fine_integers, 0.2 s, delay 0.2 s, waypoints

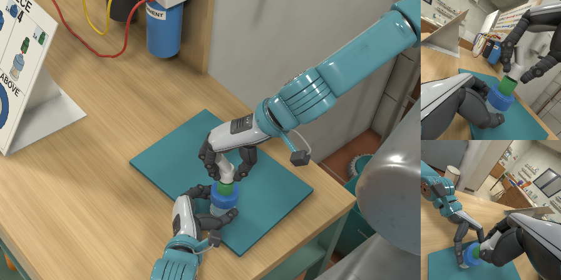R 450 -11 133, 0 0 -100, 71 71 0, 20, tips 17 27 124, 21 62 125, 4 63 125. L 451 -14 39, 0 -94 -34, -100 0 0, 35, tips 16 -20 125, 22 -69 125, 4 -71 125. Base. Camera -41 491 993, 49 -45 -74, -61 -79 8
44970,-1079,13256,11973,29009,41,1964,1659,2749,12424,2130,6152,12531,379,6273,12482,45132,-1362,3902,14615,-14671,10248,3523,1619,-1953,12474,2165,-6852,12493,418,-7101,12531,0,0,0

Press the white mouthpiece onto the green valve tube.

44961,-1072,12641,11984,29015,5,509,1955,5699,11327,2008,4304,11826,442,5266,12095,45206,-1381,3839,14631,-14637,10213,1981,1711,-3638,12177,2139,-5803,12274,345,-6505,12348,2,-16,-1
